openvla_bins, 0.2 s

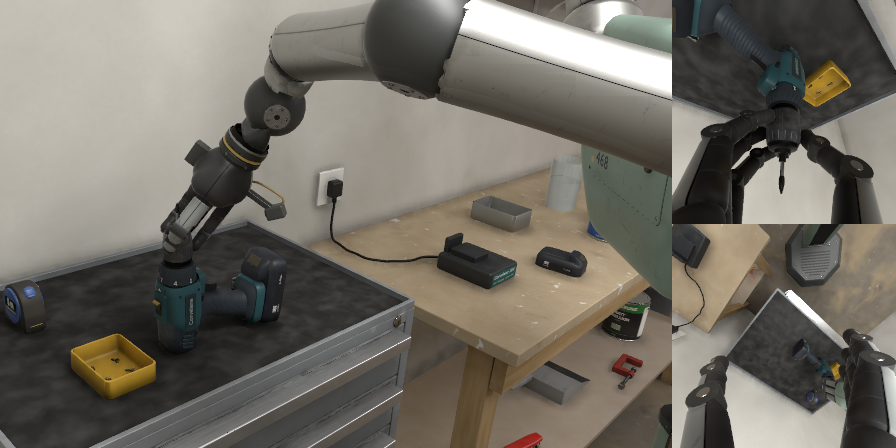R 90 -241 1042, -9 93 36, 3 36 -93, 126, tips 0 -75 145, 23 74 147, 0 74 147, -23 74 147. L -215 17 947, -60 71 37, -16 35 -92, 34, tips 0 26 144, 23 -19 146, 0 -26 146, -23 -11 146. Camera 559, 9 -93 -36

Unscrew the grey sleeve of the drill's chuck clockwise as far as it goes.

128 128 128 128 128 128 255 128 128 128 128 128 128 128 128 128 128 128 128 129 132 130 128 128 128 39 128 128 128 128 128 128 128 128 128 128 128 128
